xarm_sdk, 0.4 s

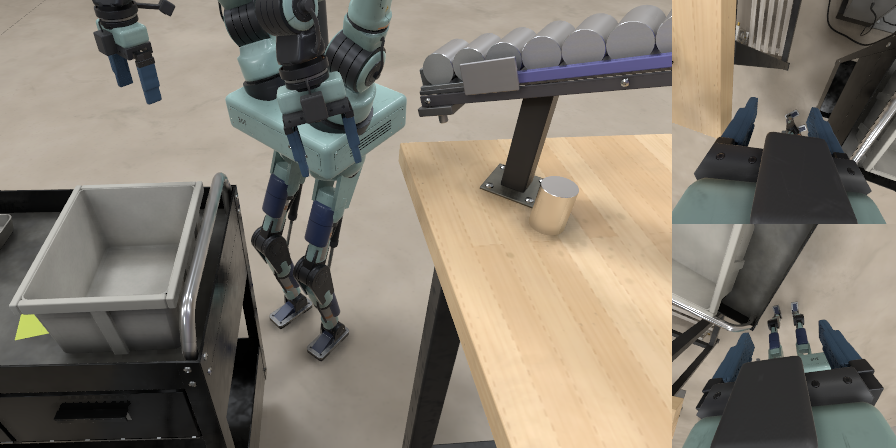R 362 -35 1060, 0 0 -100, 0 -100 0, 94. L 287 402 1059, -4 30 -95, 75 -62 -22, 72. Camera 752 856 1493, -55 -52 -66, -69 73 0
right.set_servo_cartesian([361.7, -34.7, 1060.5, 180.0, 0.1, 0.0])
right.set_gripper_position(850)
left.set_servo_cartesian([287.4, 401.9, 1058.5, -166.7, -11.5, 48.1])
left.set_gripper_position(651)

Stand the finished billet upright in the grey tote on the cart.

right.set_servo_cartesian([361.8, -34.6, 1060.6, 180.0, 0.1, 0.0])
left.set_servo_cartesian([261.5, 453.7, 1068.3, -164.7, -19.0, 68.4])
